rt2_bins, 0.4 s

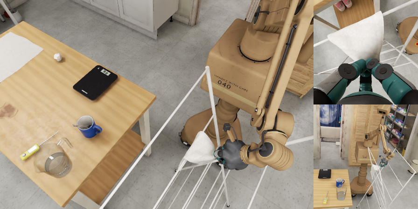R 573 87 1094, 0 -55 -84, -61 66 -43, 0, tips 0 -8 117, 8 5 119, -12 7 119. Camera 936 63 1855, -45 -32 -84, -57 82 0

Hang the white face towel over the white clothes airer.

0 129 133 98 126 128 128 255 128 128 128 128 128 128 128 128 128
